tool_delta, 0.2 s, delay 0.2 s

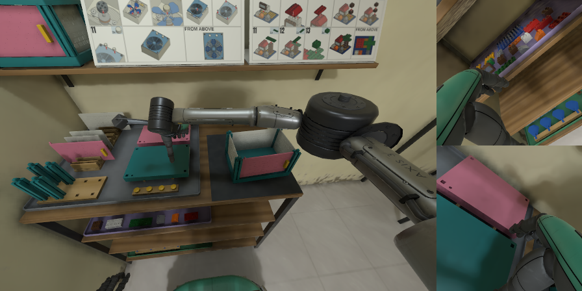R -150 376 379, -3 100 0, -8 0 100, 96, tips 15 -13 123, 21 104 125, 4 106 125, -12 107 121, -27 102 104. L -290 671 -4, -5 95 30, 5 30 -95, 96, tips 15 12 123, 21 -106 124, 4 -106 125, -13 -107 122, -28 -104 102. Base. Head -6 36. Camera 1282, 1 70 72, 100 -2 0

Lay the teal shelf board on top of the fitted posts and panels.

R462502494501503502500t500500500i500502500m500500500r500500500l499503498 L477418443519501495500t500500500i500500500m500500500 B500500500
